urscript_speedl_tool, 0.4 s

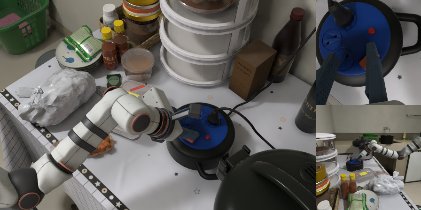R 85 745 476, 65 72 25, 35 0 -94, 49. Camera 852, 0 80 60, 100 0 0

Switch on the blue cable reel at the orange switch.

speedl(in_tool([-0.013, 0.001, 0.011, 0.00, 0.00, 0.00]), a=5)
rq_move(124)
